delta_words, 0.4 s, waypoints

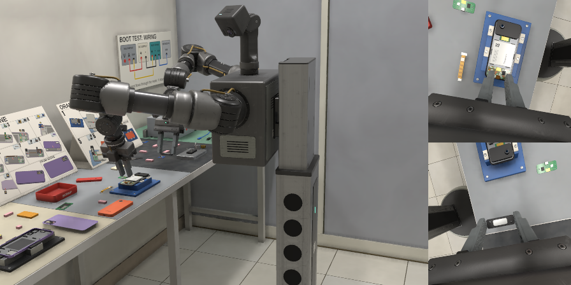R -200 501 1882, -14 94 -30, -91 0 42, 51. L -325 521 1677, 14 94 31, 91 0 -42, 20. Base. Camera 1396, -1 24 97, 100 3 0

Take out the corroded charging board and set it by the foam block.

R right 0 close 16 L down 25 ccw 1 B500500500
